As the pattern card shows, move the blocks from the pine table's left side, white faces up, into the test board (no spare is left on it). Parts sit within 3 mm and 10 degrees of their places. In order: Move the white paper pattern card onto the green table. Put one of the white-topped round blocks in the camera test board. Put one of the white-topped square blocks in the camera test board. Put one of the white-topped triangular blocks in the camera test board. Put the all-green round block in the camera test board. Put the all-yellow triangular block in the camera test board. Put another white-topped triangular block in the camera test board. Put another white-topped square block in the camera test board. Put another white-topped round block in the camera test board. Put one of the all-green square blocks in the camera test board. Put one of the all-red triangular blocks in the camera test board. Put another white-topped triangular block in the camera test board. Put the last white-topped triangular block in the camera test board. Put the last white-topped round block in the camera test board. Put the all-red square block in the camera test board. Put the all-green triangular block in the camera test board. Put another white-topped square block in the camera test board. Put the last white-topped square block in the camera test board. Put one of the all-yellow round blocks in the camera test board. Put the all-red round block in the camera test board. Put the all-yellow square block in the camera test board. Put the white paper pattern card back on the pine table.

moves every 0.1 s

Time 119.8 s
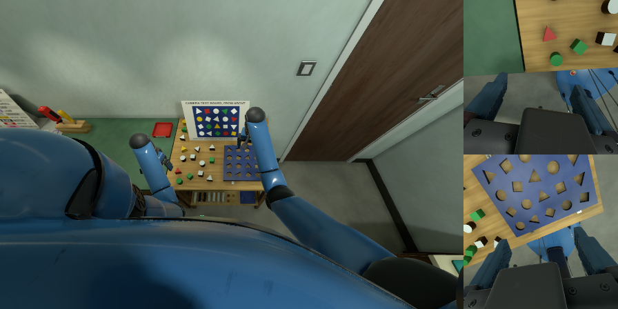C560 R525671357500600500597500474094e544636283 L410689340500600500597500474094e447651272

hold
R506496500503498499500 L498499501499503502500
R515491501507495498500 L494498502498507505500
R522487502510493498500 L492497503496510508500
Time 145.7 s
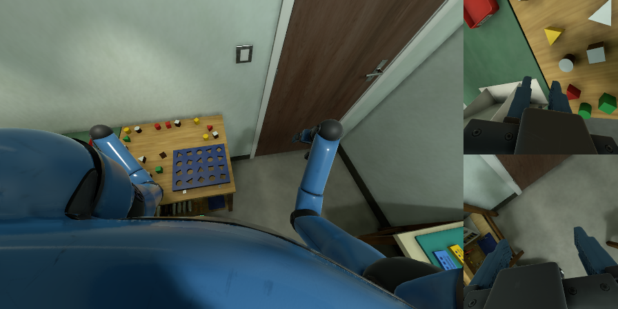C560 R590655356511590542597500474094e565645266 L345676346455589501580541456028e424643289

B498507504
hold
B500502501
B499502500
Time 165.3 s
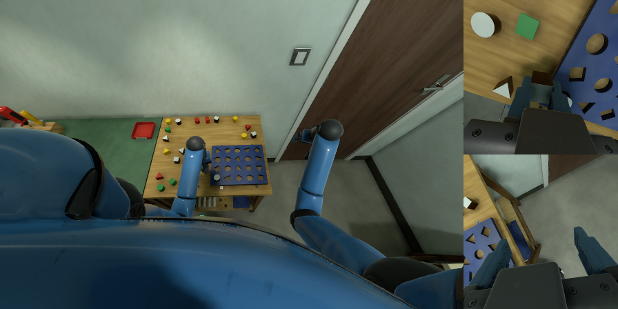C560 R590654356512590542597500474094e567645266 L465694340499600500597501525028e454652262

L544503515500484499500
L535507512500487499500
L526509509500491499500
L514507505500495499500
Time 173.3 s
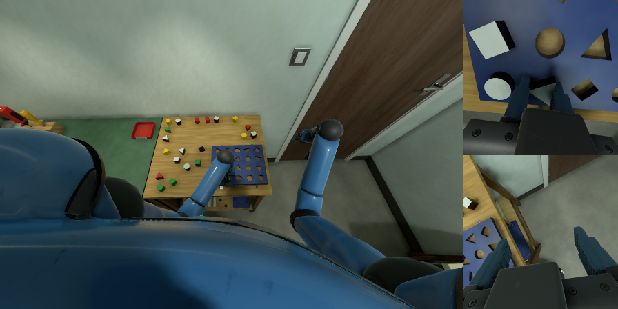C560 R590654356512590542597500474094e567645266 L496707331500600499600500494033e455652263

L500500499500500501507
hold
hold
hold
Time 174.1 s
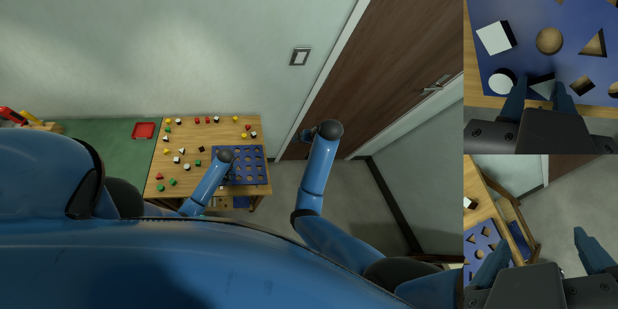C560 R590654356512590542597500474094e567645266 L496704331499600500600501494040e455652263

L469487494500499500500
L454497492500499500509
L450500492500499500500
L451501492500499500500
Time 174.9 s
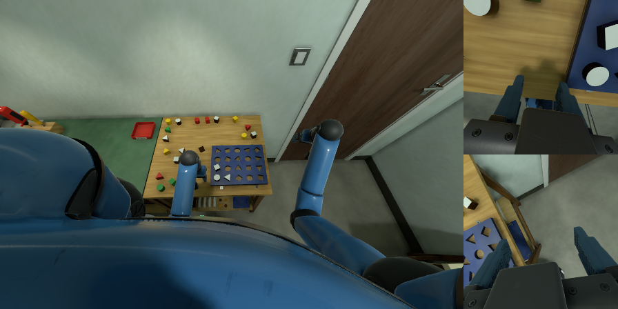C560 R590654356512590542597500474094e567645266 L460699325501600500600499498049e453651246

L451500492500499501500
L451500492500498501500
L451501493
L451501493500499501500
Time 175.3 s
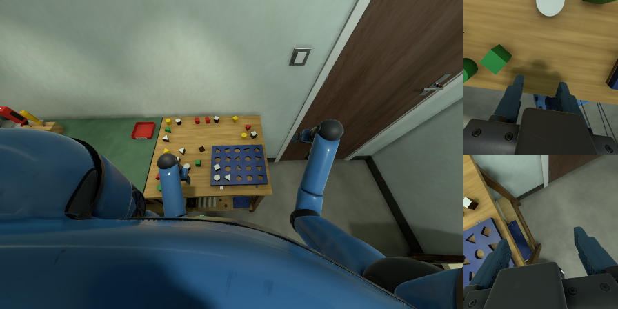C560 R590654356512590542597500474094e567645266 L438699322501600500600499500049e458651246

L451500493
L451500493500498502500
L450500492
L456501493500499501500
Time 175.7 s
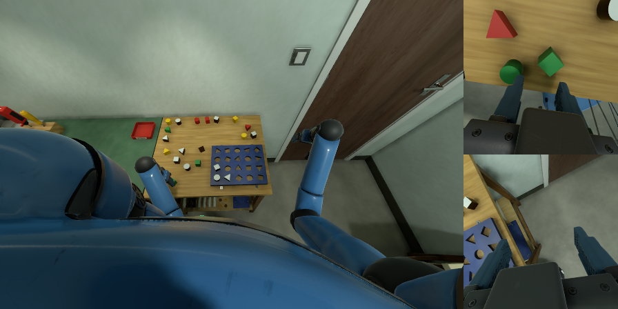C560 R590654356512590542597500474094e567645266 L414699318500600500600500502049e458652253

L466504495
L479505497
L491503499
hold
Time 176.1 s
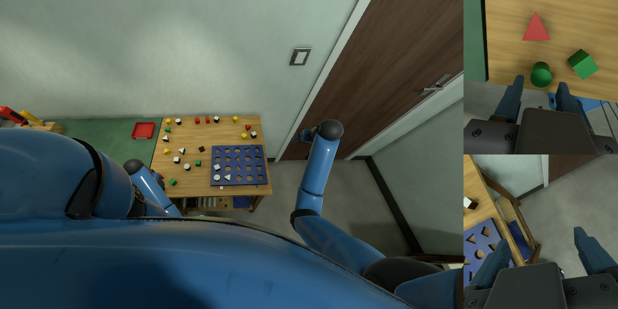C560 R590654356512590542597500474094e567645266 L404701316500600500600500502049e456652257

L500499500
hold
L500507501
L500519502
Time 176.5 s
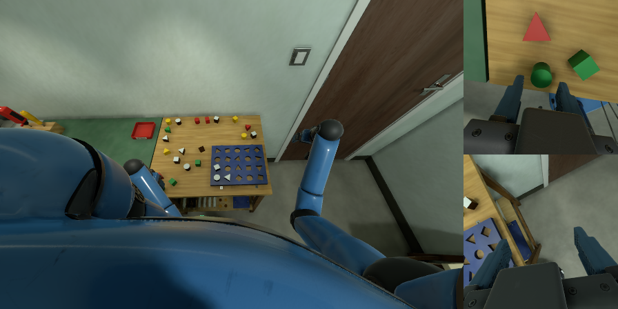C560 R590654356512590542597500474094e567645266 L404702317500600500600500502049e456652257

L501522502
L501516501
L500508500
L500503499
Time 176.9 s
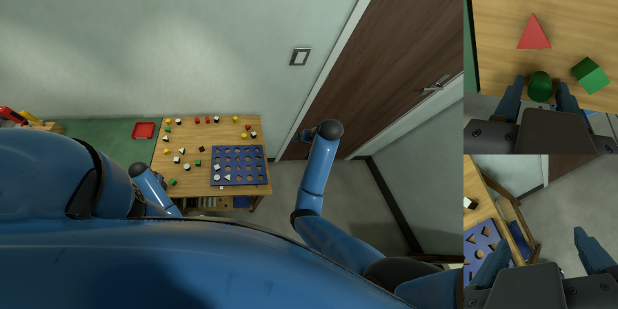C560 R590654356512590542597500474094e567645266 L404709317500600500600500502049e456652257

hold
hold
L500499500500499500460
L500499500500499500460
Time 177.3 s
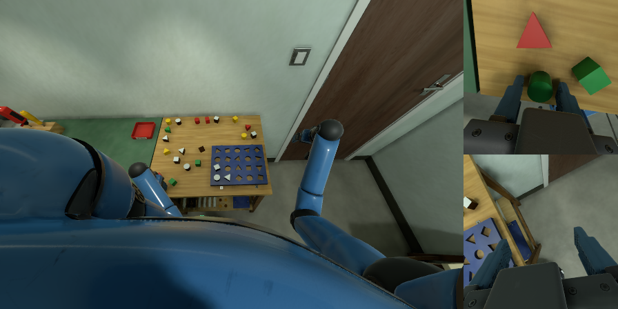C560 R590654356512590542597500474094e567645266 L404709317500600500600500503049e456652256

L500500500500500500460
hold
L500500500500500500460
L500499500500500500466
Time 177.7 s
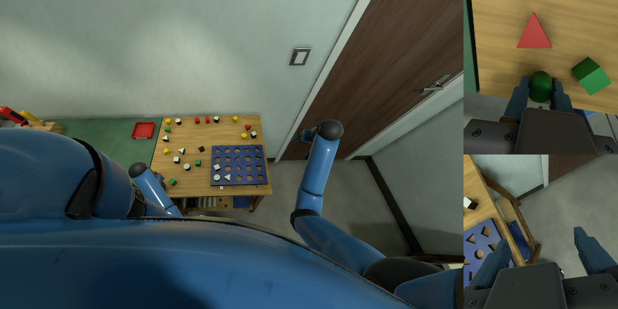C560 R590654356512590542597500474094e567645266 L404710317500600500600500503034e456652256

hold
hold
L502492501
L506477502
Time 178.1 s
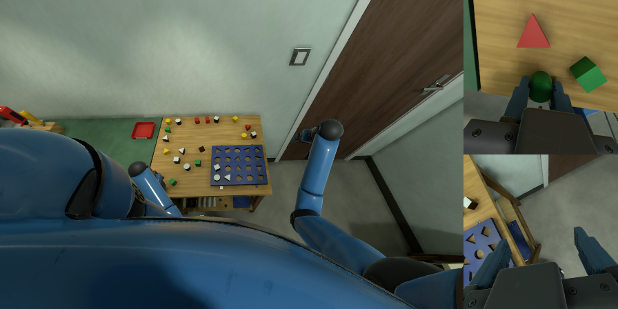C560 R590654356512590542597500474094e567645266 L405707317500600500600500503033e456652256

L516469505
L530470509
L541478512
L546488514
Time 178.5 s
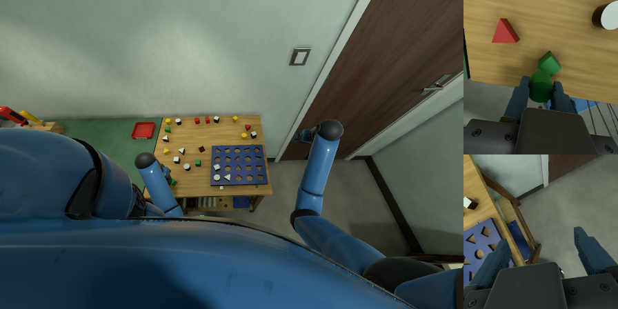C560 R590654356512590542597500474094e567645266 L419695322499600500600501503033e457652254

L548496515
L549500515
L549500515
L549500516
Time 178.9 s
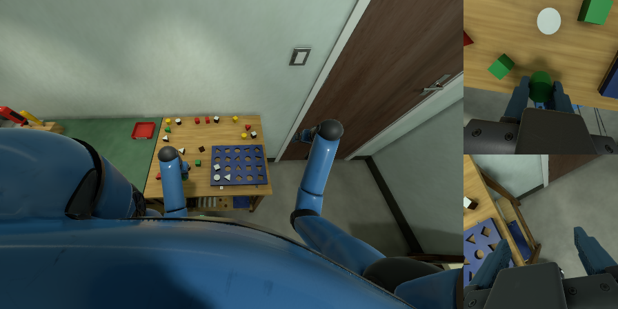C560 R590654356512590542597500474094e567645266 L441695328499600500600501503033e455652251

L549500516
L549500516
L549500515
L549500515
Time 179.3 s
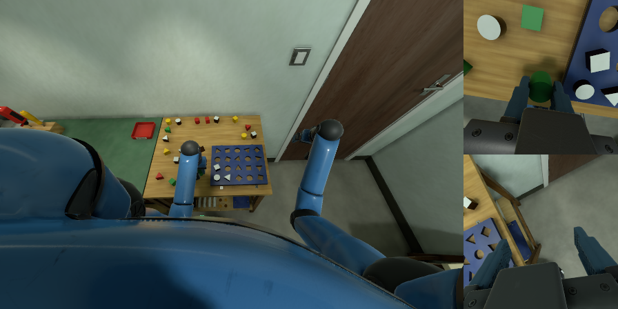C560 R590654356512590542597500474094e567645266 L462695335499600500600501503033e453652257

L549500516
L549500516
L549501515
L549501515
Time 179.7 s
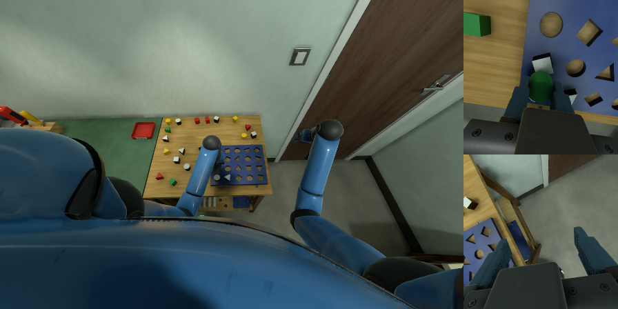C560 R590654356512590542597500474094e567645266 L484695342499600500600501503033e456652267

L544504514
L534509511
L521509507
L509504503
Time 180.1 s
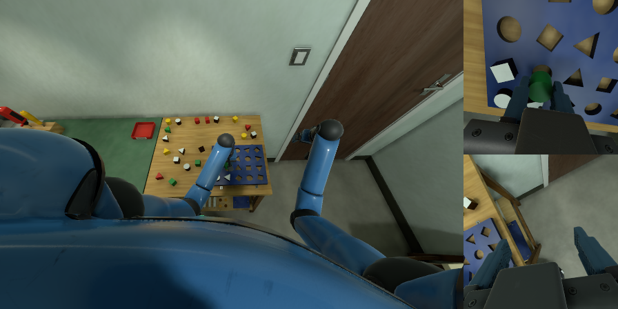C560 R590654355512590542597500474094e566645266 L496698346499600500600501503033e461651275

hold
hold
hold
L500508500
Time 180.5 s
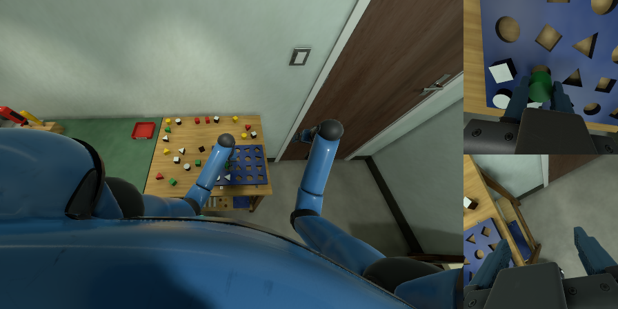C560 R590654356512590542597500474094e567645266 L497698346500600500600500503033e461651275

L500516500
L500516500
L500513500
L500511499
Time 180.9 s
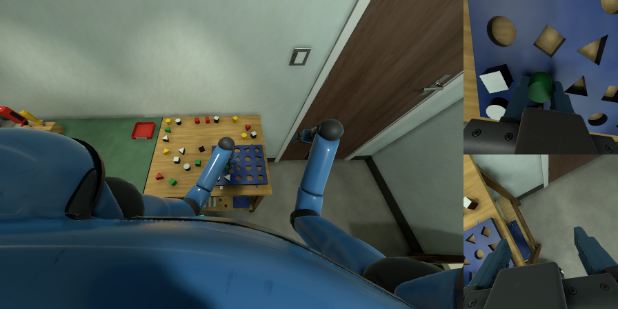C560 R590654356512590542597500474094e567645266 L497705346500600500600500503033e461651275

L500509500
L500506500
hold
hold
L500500500500500500510
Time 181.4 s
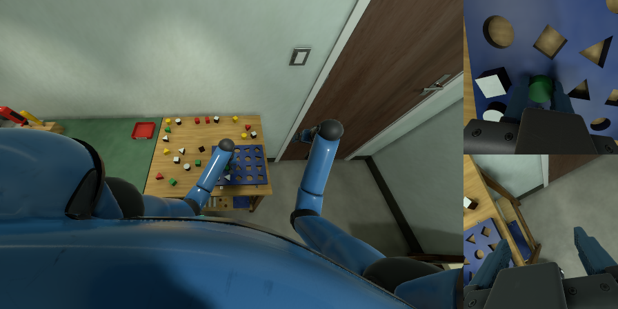C560 R590654356512590542597500474094e567645266 L497707346500600500600500503033e461651275

L500500500499500500507
hold
L500500500500500500500
hold
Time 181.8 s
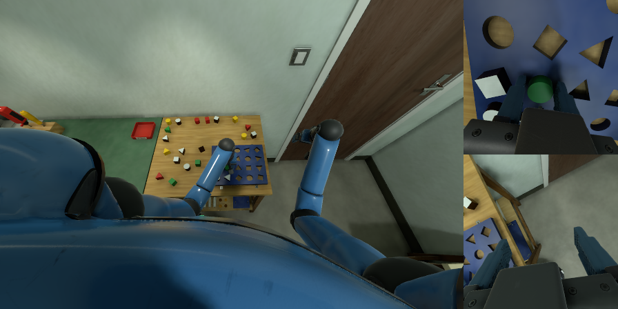C560 R590654355512590542597500474094e567645266 L497707346500600499600500503042e461651275

hold
L499491500
L498476500
L487474504
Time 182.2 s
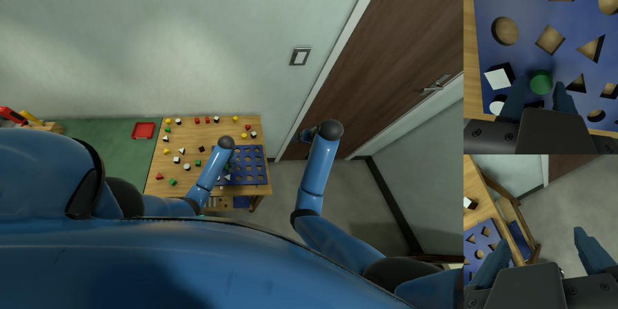C560 R590654356512590542597500474094e567645266 L496701346500600500600500503040e461651275

L467487510
L453498514500500500508
L449500515
L449500515500501500500
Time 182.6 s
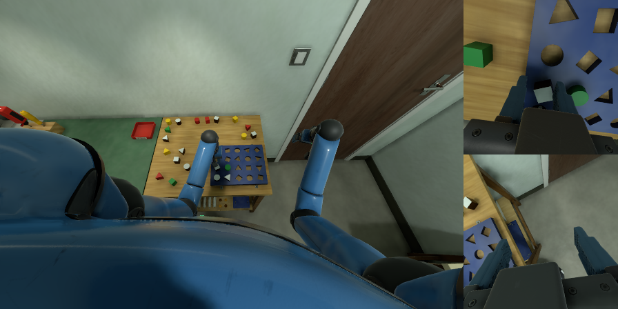C560 R590654356512590542597500474094e567645266 L478699352500600500600500503040e458651275

L450500515
L450500516
L450500515
L449500515
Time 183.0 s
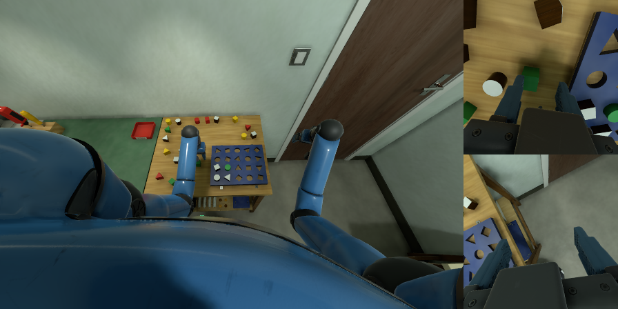C560 R590654356512590542597500474094e566645266 L453699359501600499600499502048e454650279

L450499516501501501500
L450500515
L450500515
L450499515
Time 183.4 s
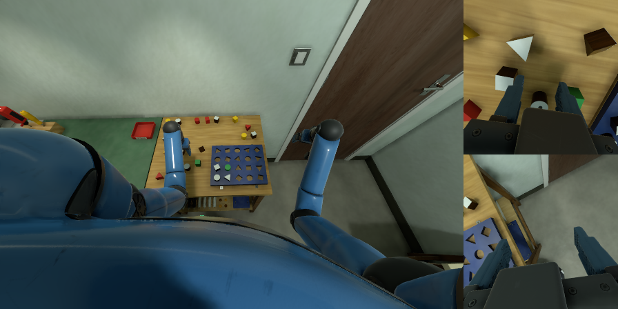C560 R590654356512590542597500474094e567645266 L431699366500600500600500501048e448648287

L450499515
L450500515
L450500516500501501500
L455501514
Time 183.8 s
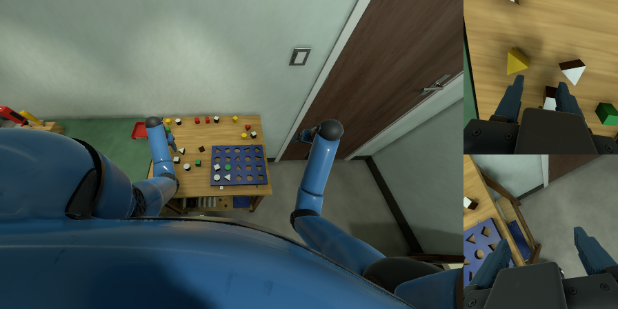C560 R590654356512590542597500474094e567645266 L411699372500600500600500500048e439643297

L466503510
L479504506
hold
L499499500501500500500
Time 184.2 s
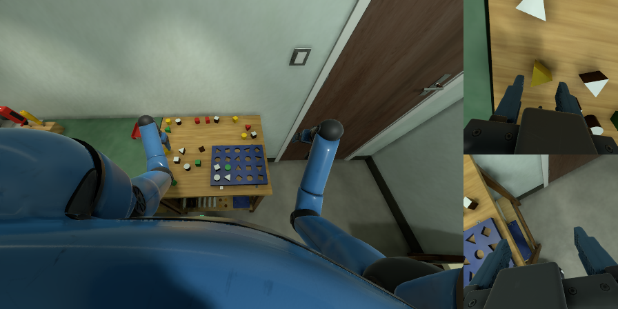C560 R590654355512590542597500474094e567645266 L401701375500600500600500500048e434639302

hold
hold
L501502501
L502504503
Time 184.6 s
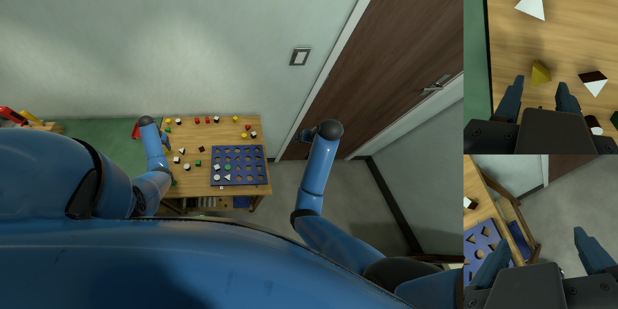C560 R590654356512590542597500474094e567645266 L401701375500600500600500500048e434639302

L502503502
L501502500500499500500
L500510500
L500519500
